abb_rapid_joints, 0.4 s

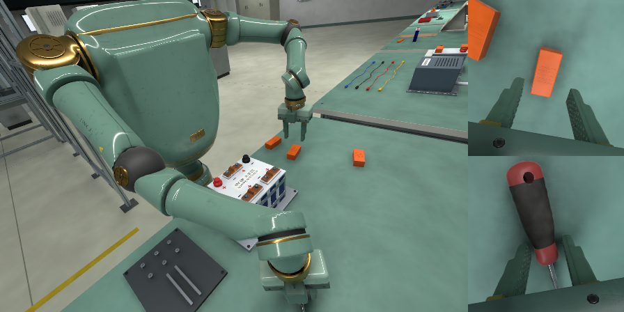R joints 53 3 -27 40 55 -93 -85, 599 -154 21, 10 13 -99, 79 59 16, 38. L joints 71 65 -98 122 -139 85 -43, 343 288 86, 0 0 -100, 99 16 0, 51. Torso joints 403. Base. Camera 680 -335 504, -61 55 -57, 73 66 -15
T_ROB_R: MoveAbsJ [53.0,2.7,-27.1,40.2,55.2,-93.1,-85.2], vmax, fine, tool0;
T_ROB_R: g_MoveTo 38.2;
T_ROB_L: MoveAbsJ [71.3,64.7,-98.0,121.7,-139.0,84.9,-43.4], vmax, fine, tool0;
T_ROB_L: g_MoveTo 51.5;
Set_torso [402.9];
Set_base [0.0,0.0,0.0];

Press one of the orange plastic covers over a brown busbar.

T_ROB_R: MoveAbsJ [50.4,4.9,-24.1,53.9,59.9,-107.1,-76.5], vmax, fine, tool0;
